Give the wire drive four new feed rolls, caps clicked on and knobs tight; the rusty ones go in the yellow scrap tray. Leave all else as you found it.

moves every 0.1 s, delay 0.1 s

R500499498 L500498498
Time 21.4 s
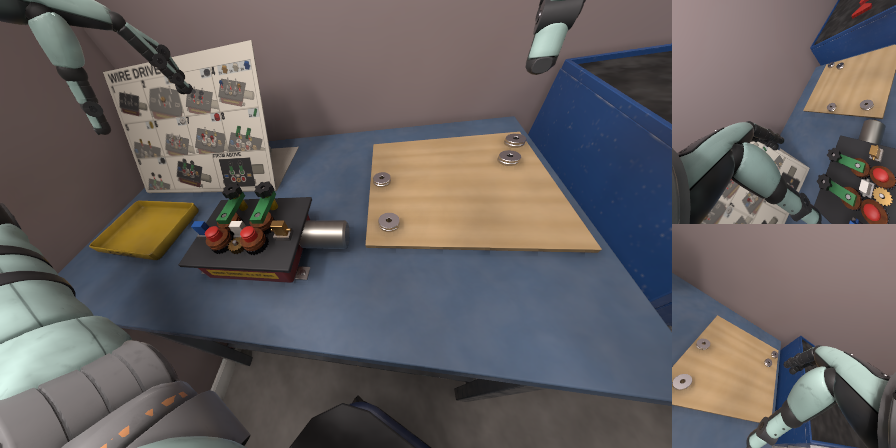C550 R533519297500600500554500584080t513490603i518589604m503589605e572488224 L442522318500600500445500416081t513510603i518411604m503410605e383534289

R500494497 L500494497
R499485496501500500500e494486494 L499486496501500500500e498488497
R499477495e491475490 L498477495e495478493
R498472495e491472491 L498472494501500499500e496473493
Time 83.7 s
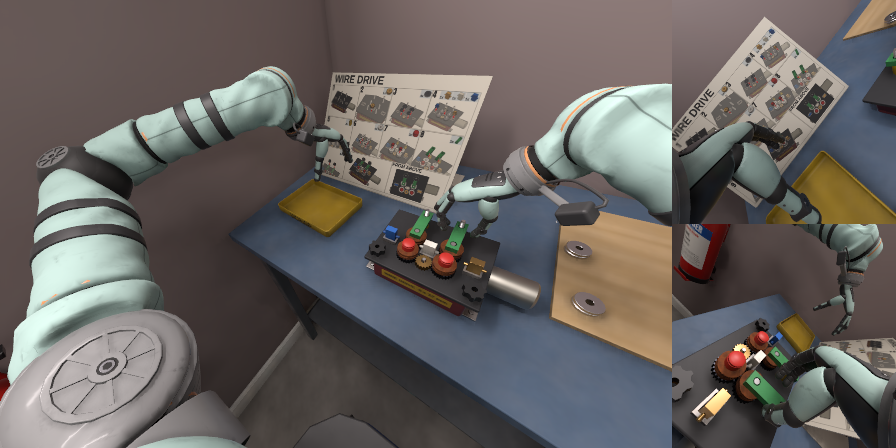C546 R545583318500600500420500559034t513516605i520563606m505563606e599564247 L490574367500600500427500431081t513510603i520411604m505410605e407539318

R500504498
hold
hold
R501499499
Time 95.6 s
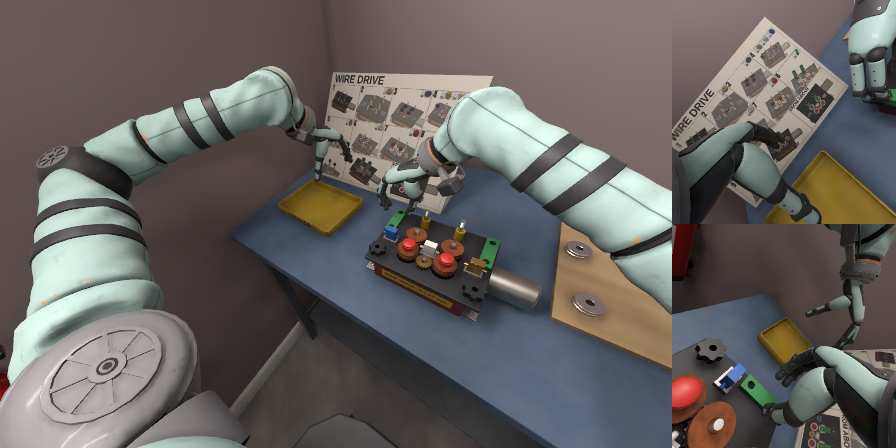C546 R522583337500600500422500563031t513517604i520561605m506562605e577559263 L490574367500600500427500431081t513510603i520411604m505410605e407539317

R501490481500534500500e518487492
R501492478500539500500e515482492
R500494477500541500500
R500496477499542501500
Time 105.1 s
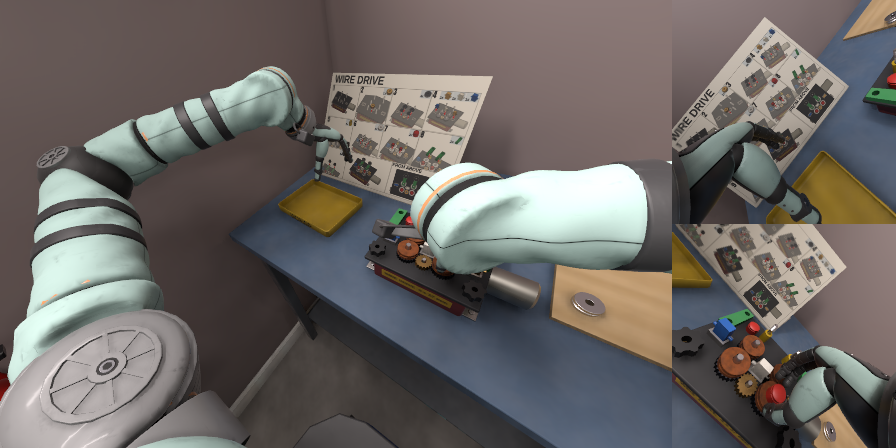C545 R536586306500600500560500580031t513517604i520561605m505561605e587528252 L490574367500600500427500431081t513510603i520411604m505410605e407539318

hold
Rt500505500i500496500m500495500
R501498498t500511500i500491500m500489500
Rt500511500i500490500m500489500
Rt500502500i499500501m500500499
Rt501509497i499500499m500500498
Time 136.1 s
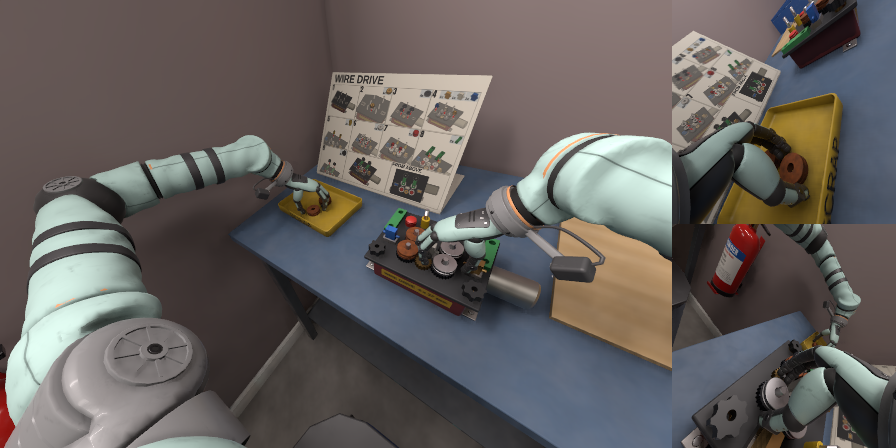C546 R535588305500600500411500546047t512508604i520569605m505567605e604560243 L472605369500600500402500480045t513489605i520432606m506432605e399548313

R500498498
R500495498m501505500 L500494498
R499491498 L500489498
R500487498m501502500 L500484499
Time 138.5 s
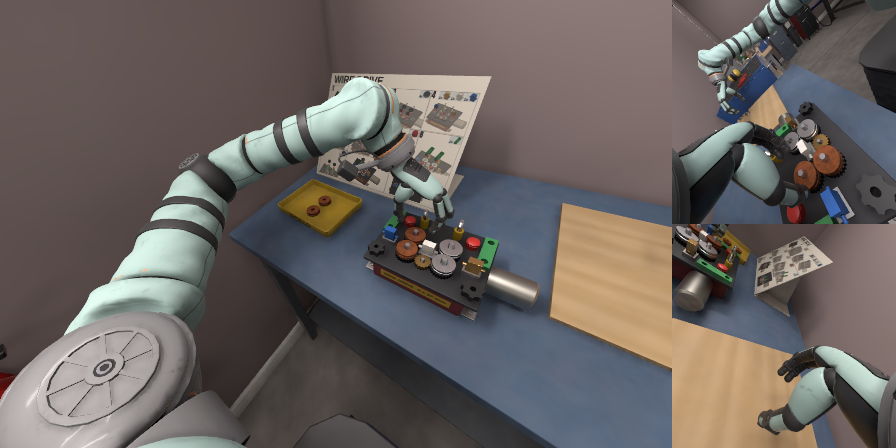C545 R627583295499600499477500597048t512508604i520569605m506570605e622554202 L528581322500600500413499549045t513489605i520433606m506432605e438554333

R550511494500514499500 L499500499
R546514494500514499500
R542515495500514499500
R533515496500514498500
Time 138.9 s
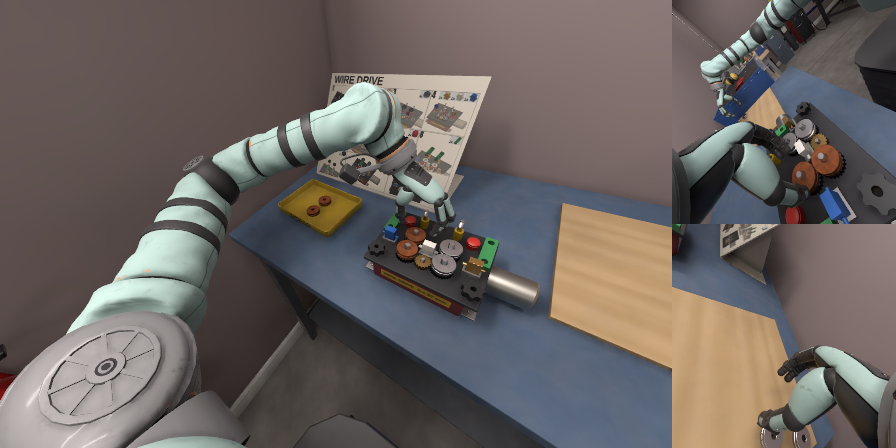C545 R650588292499600499498501600048t512508604i520569605m506570605e622556204 L528582322500600500414500551045t513489605i520433606m506432605e439555333

R522514498501513498500
R511511499501510499500
R503507499500507499500
R499502500500504499500
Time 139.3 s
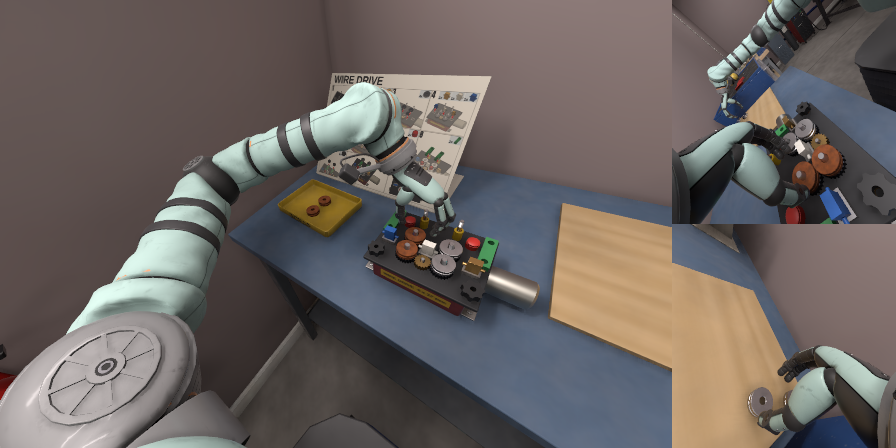C545 R661595291499600500516500599048t512508604i520569605m506570605e622559205 L528582322500600500414500551045t513489605i520433606m506432605e439555333

R498499500
hold
hold
hold
hold
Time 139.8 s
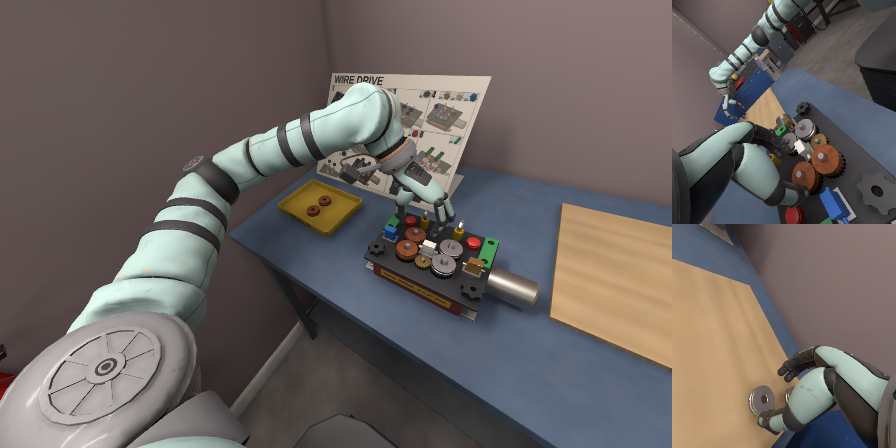C545 R661596291500600500520500598048t512508604i520569605m506570605e622559204 L528582322500600500414500551045t513489605i520433606m506432605e439555333

hold
R498498500 L498499500
hold
R498498500
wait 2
R500503499 L499502500
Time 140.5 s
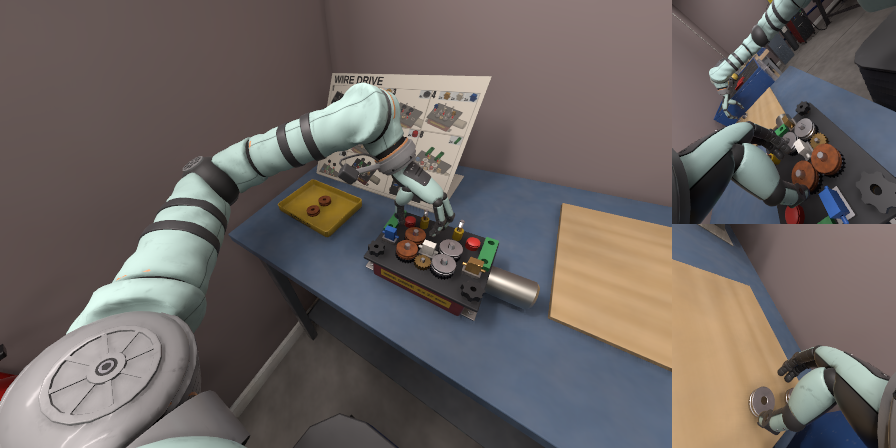C545 R661596291500600500520500598048t512508604i520569605m506570605e622559204 L528582322500600500414500551045t513489605i520433606m506432605e438555333

R501509499 L499507501
R500512499 L500510501
R499513499 L500511500
R499512499 L499510499
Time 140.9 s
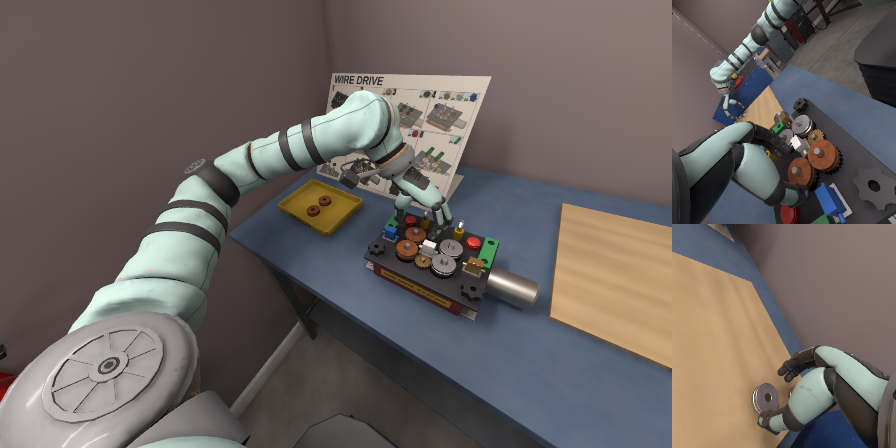C545 R662600291500600500520500598048t512508604i520569605m506570605e622561205 L528585323500600500414500551045t513489605i520433606m506432605e438557333

R499508499500501500500 L499506499
L499502499
R499499499500500500500
hold
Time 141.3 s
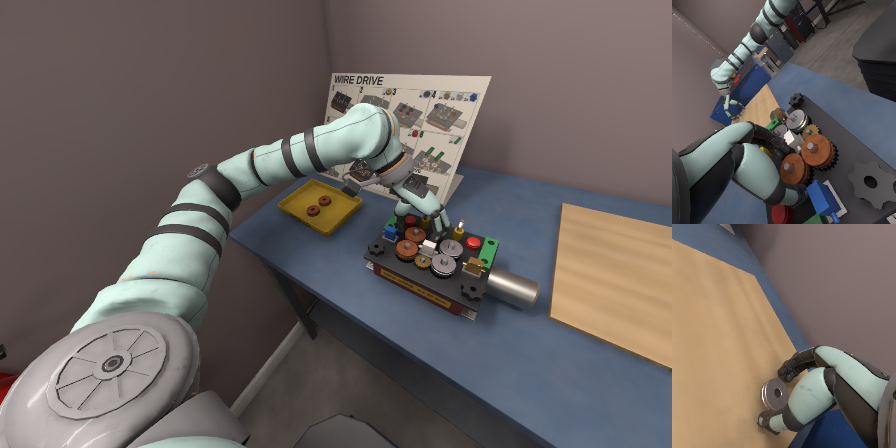C545 R662604291500600500521500598048t512508604i520569605m506570605e622563204 L528588323500600500414500551045t513489605i520433606m506432605e438559333

hold
Rt500505500i500495500m500495500 Lt500495500i500505500m500505500
hold
Rt500505500i500495500m500495500 Lt500495500i500505500m500505500
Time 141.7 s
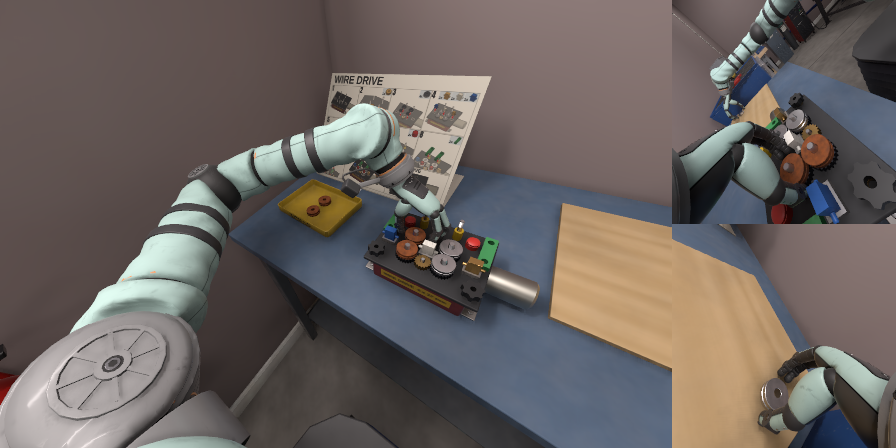C545 R662604291500600500520500598044t512510604i520567605m506568605e622563205 L528588323500600500414500551040t513487605i520435606m505434605e438559333

Rt500504500i500495500m500495500 Lt500495500i500506500m500505500
Rt500504500i500495500m500495500 Lt499500500i500506500m500505500
Rt500504500i500495500m500496500 Li500506500m500505500
Rt500504500i500495500m500496500 Lt500498499i500502499m500501500
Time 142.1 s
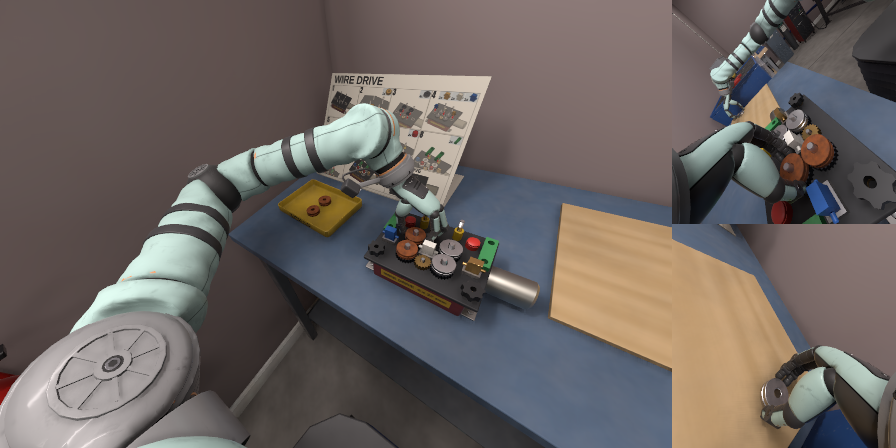C545 R662604291500600500520500598034t513515605i520561605m506562605e622563205 L528588323500600500414500551033t513486605i520440606m505440605e438559333

Rt500499500i500501500m500495500 Lt501488498i500504499m500502499
Rt500504500i499498500m500499500 Lt502480496i499507498m500505498
Rt501513498i499495499m499496499 Lt502477494i499511497m499508497
Rt501517496i499493498m499495498 Lt502479495m499509497
Rt501513497m500496498 Lt502479495i499512497m500510497
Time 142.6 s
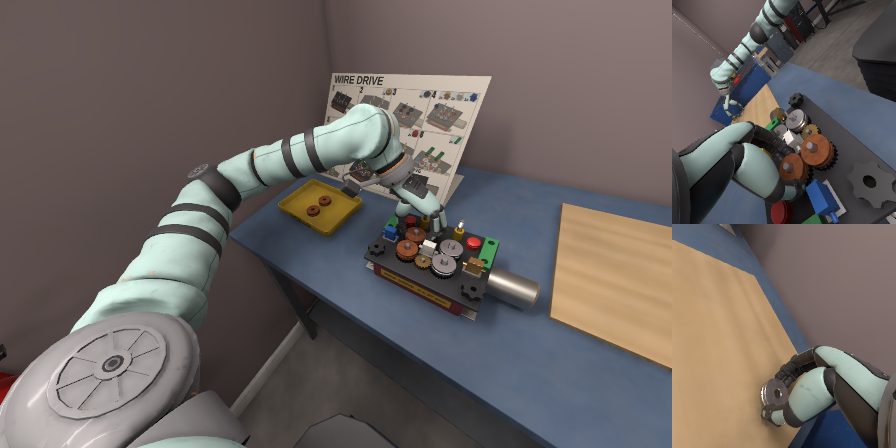C545 R662604291500600500520500598031t513516605i520560605m505560605e622563205 L528588323500600500414500551030t513483604i520441606m505440605e438559333

R499497499t501513497i499493498m500494498 L499496499m500510497
R498495499 L499492499
R498492499 L499487499
R499490499t501513497 L499481499
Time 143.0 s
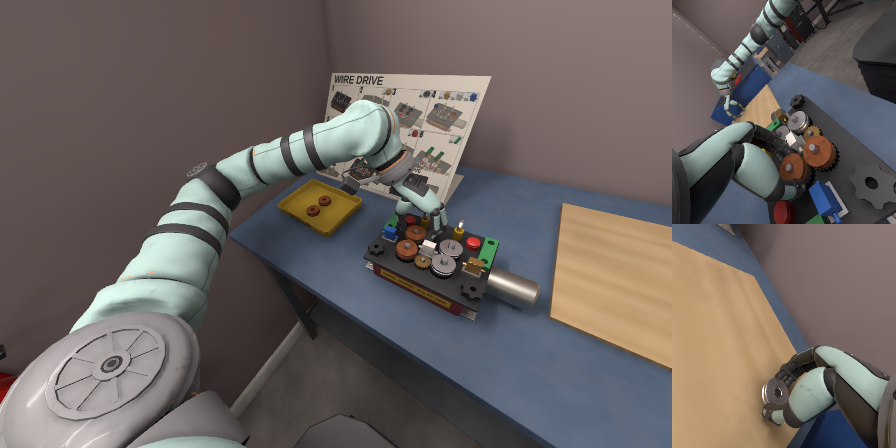C545 R662603291500600500520500598030t513517604i520560605m505560605e622562204 L528587323500600500414500551030t513483605i521441605m505441605e438558333

R497485500500499500500e500492505 L495479504500499500500
R493480501500496500500t501515497i499492499m500493498 L488481513500496500500
R484475503500493500500t501517496i499491498 L480487522500491500500
R471472506500491500500t501519495i499490498m500491497 L472493531500488500500
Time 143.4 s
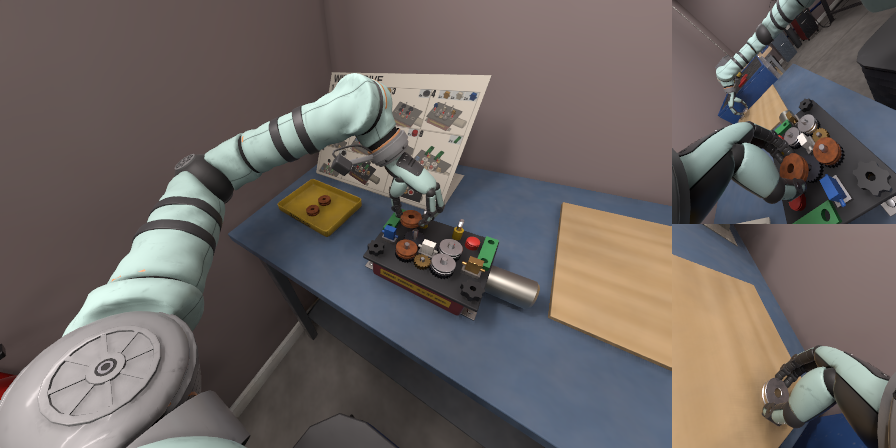C545 R661598291500600500518500598030t513517604i520560605m505560605e622559204 L526579325500600500413500548029t513483605i521441605m505441605e436554332

R461472507500490500500 L468499536500487500500
R454474509500490500500t501520495i499488497m500490497 L467503537500486500500
R451478511500490501500 L468505537500486500500
R450481511500490501500 L468508537500486500500
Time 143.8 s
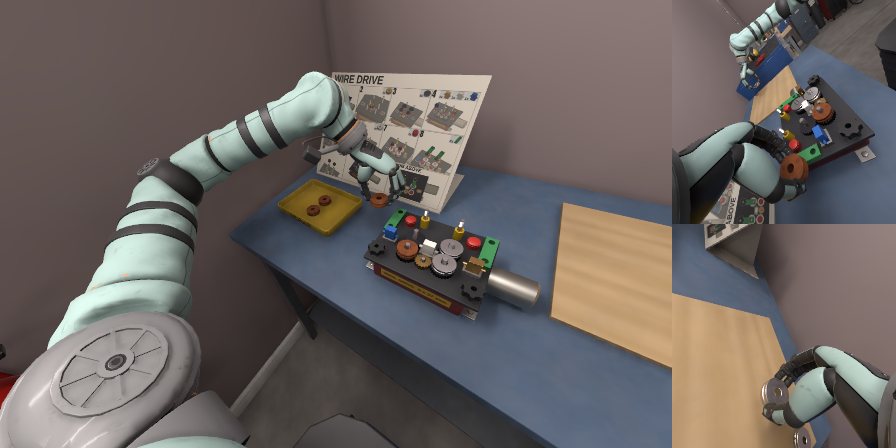C546 R643586295501600500502500600029t512518604i521559605m505560605e622555203 L512579343500600500404500528029t513483605i521441605m505441605e424552329

R449483511500489501500 L469511536501486500500
R448485511500489501500 L469513535501487501500
R448486511500489501500 L471516532500487501500e487500493
R447487512500489501500 L474519529500486500500
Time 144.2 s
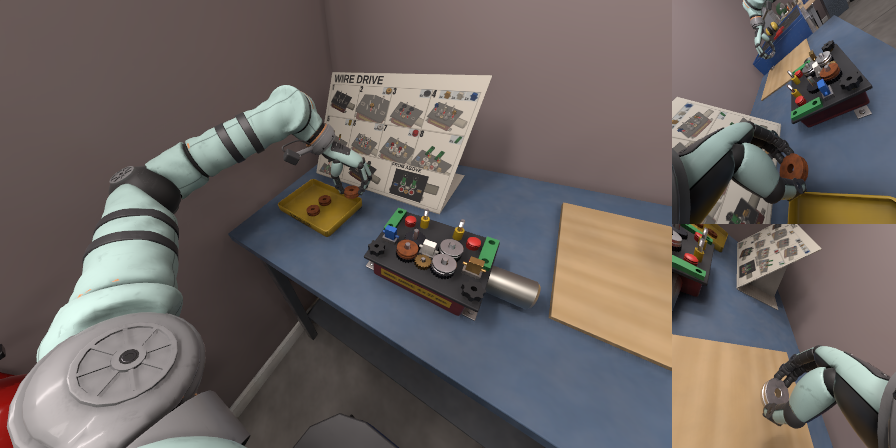C546 R621579300500600500486500599029t512517604i521559605m505560605e622552206 L498585359500600499400500507029t513483605i521441605m505441605e415552325

R447488511500490500500t503520495e495494520 L479520524501486500500
R448489511500490500500e494494520 L486519515501487500500
R448490511500489501500 L492515507501489500500
R448491510500489501500 L497510502501491500500
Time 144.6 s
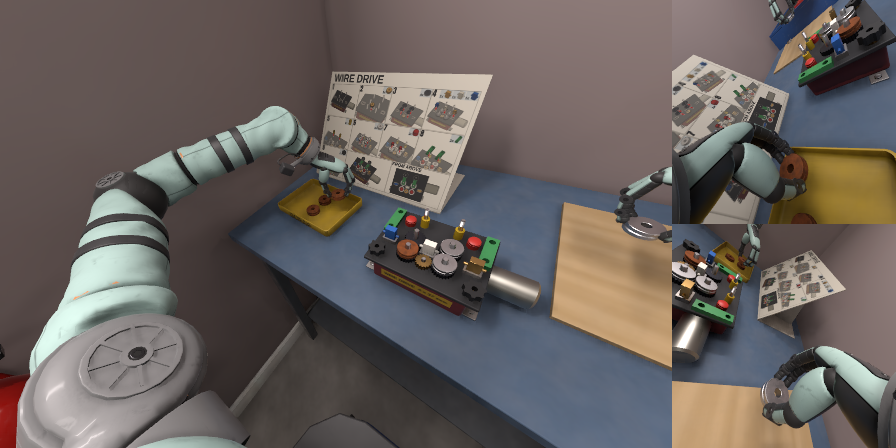C546 R598575306501600499470501595029t512517604i521559605m505560605e620549213 L490594368501600499401500487029t513483605i521441605m505441605e410552322

R449492510501490501500 L499504500500494500500
R449493511501490501500 L500500498
R448494511500490500500
R448494511500490500500
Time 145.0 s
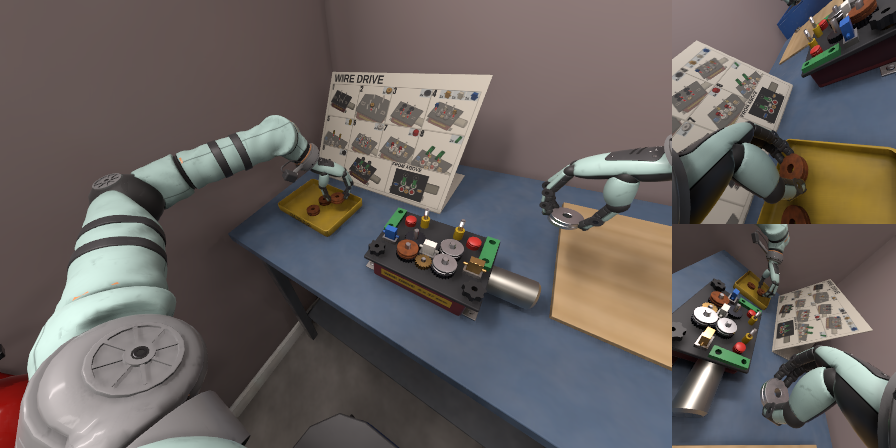C546 R574572312500600500455500589029t512517604i521559605m505560605e615548225 L490597369500600499402500480029t513483605i521441605m505441605e409553321

R448495510501489501500
R448496510501489501500
R448498510500490500500
R448500510500490500500
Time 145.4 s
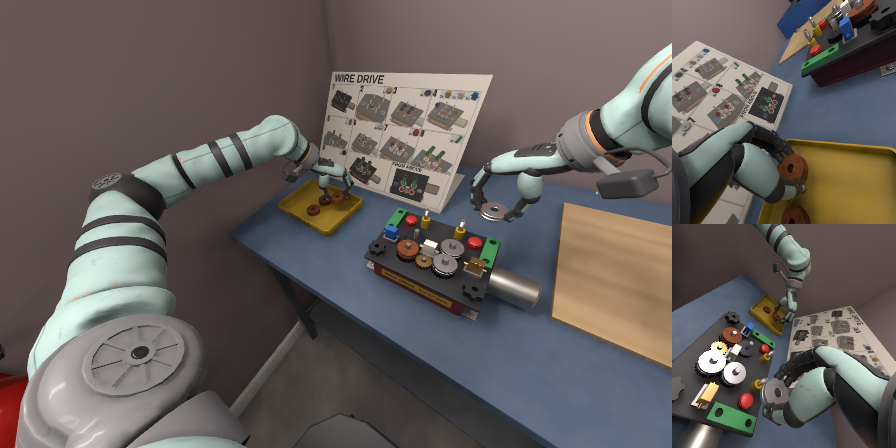C546 R551571317500600499441501581029t512517604i521559605m505560605e607547239 L490597369501600499402500480029t513483605i521441605m505441605e409552321

R452503509501490501500
R459506508501490501500
R470508506501491501500
R482510503501494501500
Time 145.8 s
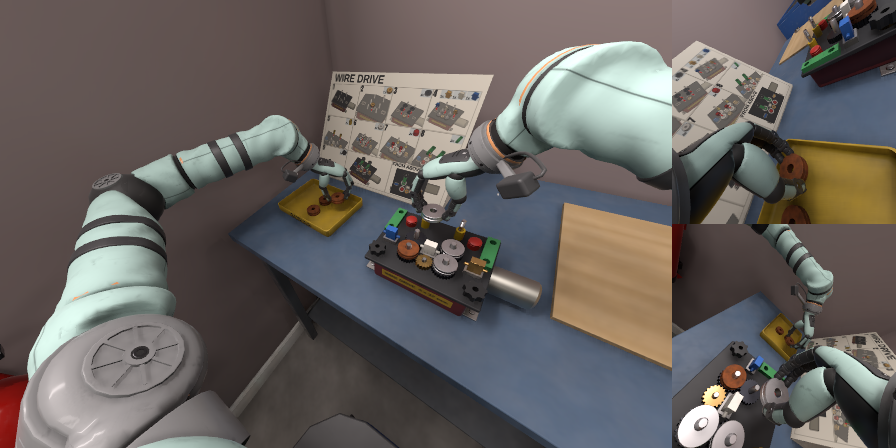C546 R531574322500600499429501571029t513517604i521559605m505560605e595547251 L490597369501600499402500480029t513483605i521441605m505441605e409552321

R491510500501497500500
R497507498
R499504498
L500498499
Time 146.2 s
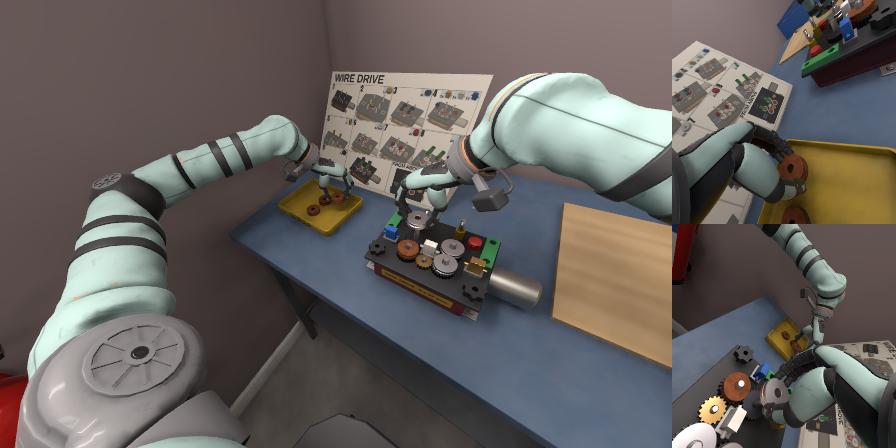C546 R527578322500600500426500568029t513517604i521559605m505560605e592551254 L490597369501600499402500480029t513483605i521441605m505441605e409552321

Lt503479494i497512497
hold
hold
R501498498500499500500
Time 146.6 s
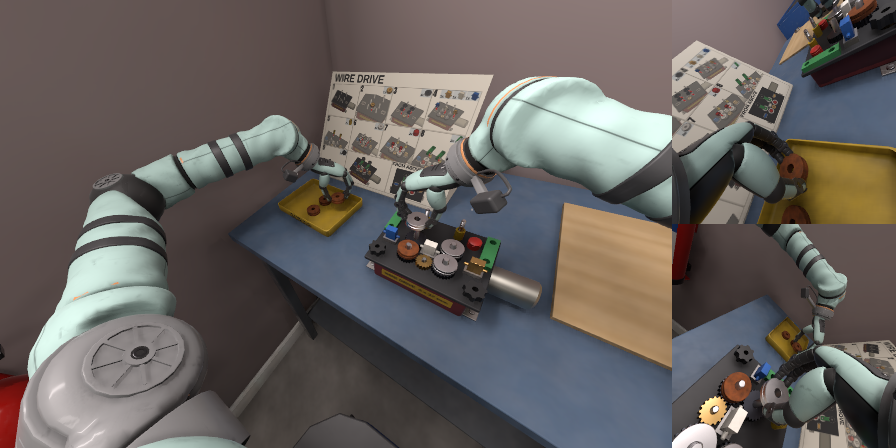C546 R527579322500600500427500568029t513517604i521559605m505560605e592551254 L490597369501600499402500480029t514483604i519441606m505441605e409553321

hold
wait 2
Lt500479495
R501498498 L501497498
hold
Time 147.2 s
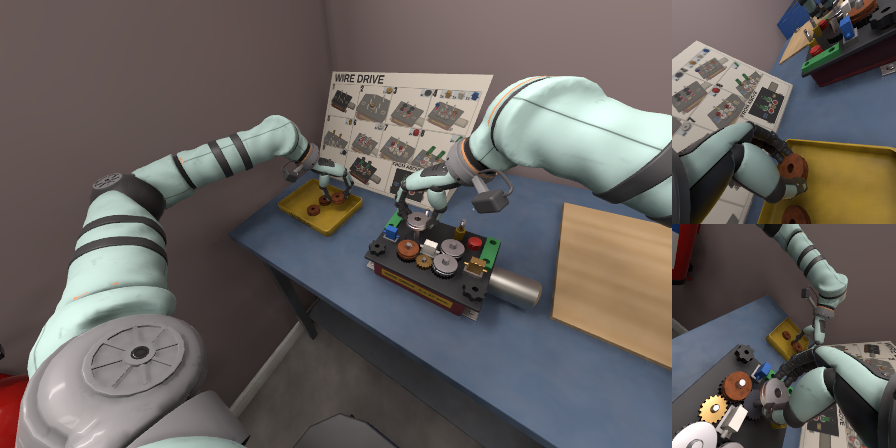C546 R527579322500600500426500567029t513517604i521559605m505560605e592551254 L490597369501600499402500480029t515483604i519441606m505441605e409553321

R501498498t503521495i497489497
L500498498
hold
hold
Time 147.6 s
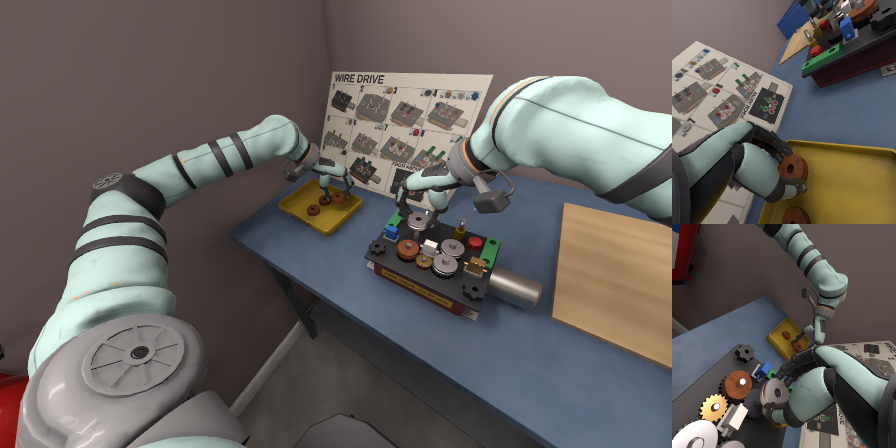C546 R528579322500600500426500567029t513517604i520559605m505560605e592551254 L490597369501600499402500480029t514483605i519441606m505441605e409553321

R501500497500501500500 L500503498501500501500
R501502497 L500508497
R501506497 L500512497
R500508498 L500514498
